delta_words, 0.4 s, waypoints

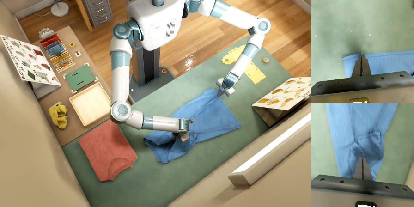R 156 1346 282, 0 100 0, 49 -1 -87, 2. L 484 1418 605, 0 100 0, 59 0 -81, 3. Base. Camera 1452, 1 94 35, 100 -1 0

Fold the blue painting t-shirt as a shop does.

R left 15 down 13 away 51 cw 3 close 2 L right 0 tipaway 0 close 1 B500500500
